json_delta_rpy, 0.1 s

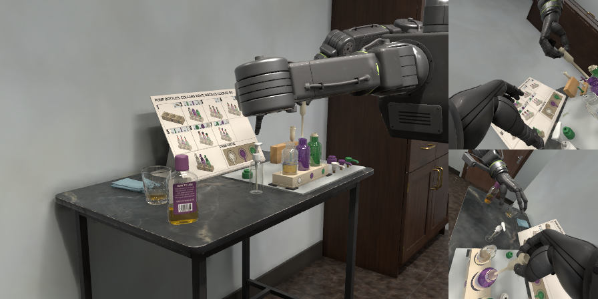R 441 -59 253, 8 1 -100, 64 76 6, 11, tips 13 28 103, 19 51 105, 5 52 105, -9 36 47, -18 35 43. L 476 136 220, 47 -43 -77, -57 51 -64, 80, tips 13 7 104, 18 -86 105, 3 -85 106, -11 -86 103, -24 -86 87. Base. Camera -310 1153 397, 65 -73 -20, -75 -66 -1

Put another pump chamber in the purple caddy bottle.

{"right": {"position": {"x": -0.6, "y": 0.4, "z": -14.5}, "grip": 0.00, "thumb": {"thumb_x": 0.0, "thumb_y": -1.7, "thumb_z": 0.8}, "middle": {"middle_x": 0.1, "middle_y": 1.0, "middle_z": 1.1}}}
